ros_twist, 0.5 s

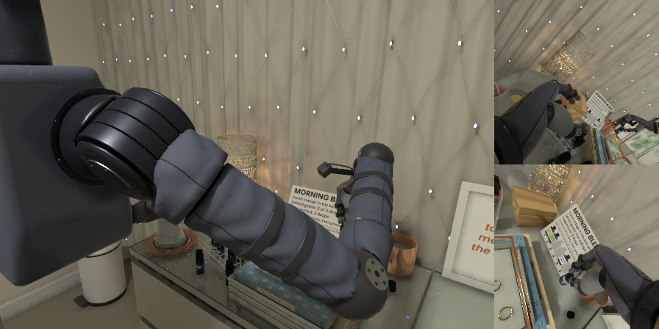R 597 -319 175, 1 -1 -100, 81 59 0, 5, tips 16 37 124, 24 55 125, 6 59 126, -10 43 56, -22 42 51. L 417 99 176, 44 -90 -5, -90 -44 -1, 50, tips 15 -15 125, 24 -79 126, 6 -79 126, -10 -40 66, -21 -39 60. Base. Camera -145 -527 545, 78 55 -28, 57 -82 -1

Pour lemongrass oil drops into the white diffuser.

right_twist: {linear: {x: -0.086, y: 0.201, z: 0.097}, angular: {x: 0.00, y: -0.02, z: 0.00}}
right_gripper: {position: 0.000}
right_thumb: {thumb_x: 0.000, thumb_y: 0.000, thumb_z: 0.000}
right_index: {index_x: 0.000, index_y: 0.000, index_z: 0.000}
right_middle: {middle_x: 0.000, middle_y: 0.000, middle_z: 0.000}
right_ring: {ring_x: 0.000, ring_y: 0.000, ring_z: 0.000}
right_little: {little_x: 0.000, little_y: 0.000, little_z: 0.000}
left_twist: {linear: {x: 0.000, y: 0.000, z: 0.000}, angular: {x: 0.00, y: 0.00, z: 0.00}}
left_gripper: {position: 0.050}
left_thumb: {thumb_x: 0.000, thumb_y: 0.000, thumb_z: 0.000}
left_index: {index_x: 0.000, index_y: 0.000, index_z: 0.000}
left_middle: {middle_x: 0.000, middle_y: 0.000, middle_z: 0.000}
left_ring: {ring_x: 0.000, ring_y: 0.000, ring_z: 0.000}
left_little: {little_x: 0.000, little_y: 0.000, little_z: 0.000}
cmd_vel: {linear: {x: 0.000, y: 0.000}, angular: {z: 0.000}}
